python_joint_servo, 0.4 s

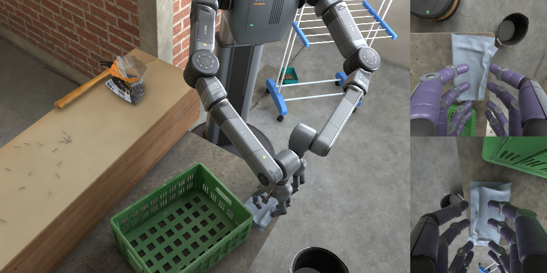R joints 77 20 -101 47 -89 71 -15, 738 -110 86, 1 0 -100, -73 -68 0, 38, tips 22 -29 176, 22 28 176, -22 29 176, -22 -29 176. L joints 63 20 -80 68 -113 73 90, 658 -30 84, 10 -10 -99, 73 68 0, 40, tips 22 30 176, 22 -29 176, -22 -29 176, -22 28 176. Torso joints 762. Camera 1405 -593 1354, -62 19 -76, 22 97 7
right.servo_j([1.344, 0.354, -1.756, 0.819, -1.554, 1.231, -0.268])
right.gripper.move(0.038)
right.move_thumb(0.022, -0.029, 0.176)
right.move_index(0.022, 0.028, 0.176)
right.move_middle(-0.022, 0.029, 0.176)
right.move_ring(-0.022, -0.029, 0.176)
left.servo_j([1.107, 0.354, -1.393, 1.180, -1.980, 1.282, 1.571])
left.gripper.move(0.040)
left.move_thumb(0.022, 0.030, 0.176)
left.move_index(0.022, -0.029, 0.176)
left.move_middle(-0.022, -0.029, 0.176)
left.move_ring(-0.022, 0.028, 0.176)
torso.move(0.762)

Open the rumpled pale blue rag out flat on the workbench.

right.servo_j([1.337, 0.346, -1.756, 0.808, -1.553, 1.229, -0.266])
right.gripper.move(0.033)
right.move_thumb(0.022, -0.026, 0.175)
right.move_index(0.022, 0.025, 0.175)
right.move_middle(-0.022, 0.025, 0.175)
right.move_ring(-0.022, -0.025, 0.175)
left.servo_j([1.097, 0.362, -1.389, 1.180, -1.978, 1.258, 1.549])
left.gripper.move(0.033)
left.move_thumb(0.022, 0.026, 0.175)
left.move_index(0.022, -0.025, 0.175)
left.move_middle(-0.022, -0.025, 0.175)
left.move_ring(-0.022, 0.024, 0.175)
